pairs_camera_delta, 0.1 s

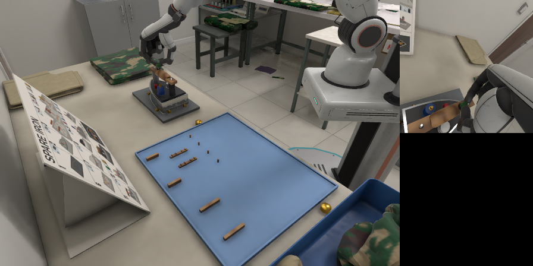R -157 -259 992, 2 79 62, -97 -14 20, 0, tips 25 51 154, 26 80 157, 9 64 89, -14 61 79, -31 60 72. Base. Camera 551, -2 -79 -61

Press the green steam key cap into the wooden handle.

position x=+0 y=+2 z=+1 grip=-1 thumb thumb_x=+1 thumb_y=+7 thumb_z=-3 index index_x=+1 index_y=-7 index_z=-4 middle middle_x=+0 middle_y=+0 middle_z=+0 ring ring_x=+0 ring_y=+0 ring_z=+0 little little_x=+1 little_y=+0 little_z=+0 | base forward=+0 left=+0 turn_left=+0.0
